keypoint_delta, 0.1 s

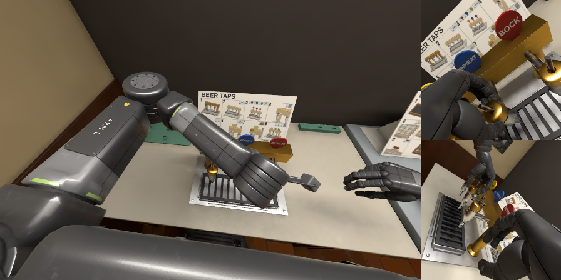R 410 405 129, -36 91 18, -82 -40 41, 26, tips 15 26 124, 24 67 126, 7 68 126, -10 40 66, -21 39 60. L 113 428 192, 0 100 0, -15 0 -99, 30, tips 15 -24 124, 24 -69 126, 6 -69 125, -10 -40 64, -21 -39 57. Base. Head 7 52. Camera 627, 0 80 60, 100 1 0

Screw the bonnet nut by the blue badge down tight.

R500500500503502498496498501t500499500i500499500m500500500r500500500l500500500 L500500500498499515502499484t500490497i499507498m500506498r500500497l501500498 E499500
